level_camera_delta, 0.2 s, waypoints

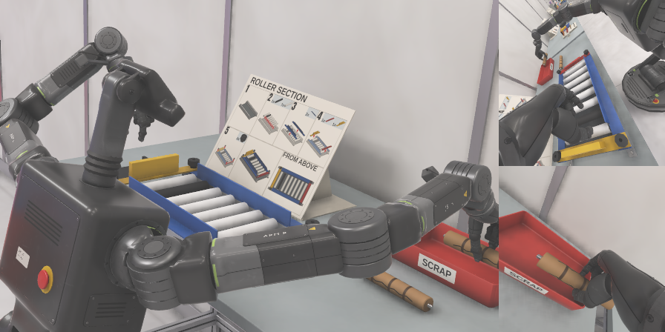R 519 678 1472, 8 99 7, 78 -11 62, 15, tips 15 26 124, 15 67 125, 6 45 63, -10 42 56, -22 42 51. L -243 580 1825, 0 100 1, -73 -1 68, 26, tips 15 -18 125, 15 -75 126, 6 -43 74, -10 -40 66, -21 -39 60. Base. Camera 1598, 2 33 94, 100 -6 0

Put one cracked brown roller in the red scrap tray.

R499500559507500491485t501514496i503487497m500500500r500500500l500500500 L500500500500500500501t500500500i500500500m500500500r500499500l500500500 B500500500
